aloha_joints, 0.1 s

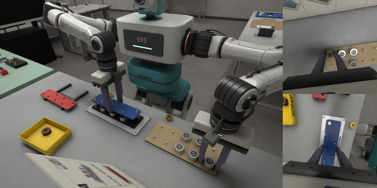R joints 115 13 -102 102 -67 79 -4, 375 2 61, 0 0 -100, -100 2 0, 56. L joints 107 75 -102 106 96 -93 -150, 411 398 23, -1 0 -100, -2 -100 0, 37. Torso joints 267. Base. Camera 741 391 492, -66 -46 -60, -54 84 -5
[1.867, 1.308, -1.786, 1.856, 1.670, -1.626, -2.615, 0.29, 2.015, 0.221, -1.788, 1.786, -1.168, 1.384, -0.077, 0.44, 0.267, 0.000, 0.000, 0.000]

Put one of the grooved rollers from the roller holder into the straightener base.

[1.867, 1.309, -1.786, 1.857, 1.670, -1.626, -2.614, 0.29, 1.994, 0.217, -1.804, 1.798, -1.193, 1.361, -0.064, 0.36, 0.267, 0.000, 0.000, 0.000]
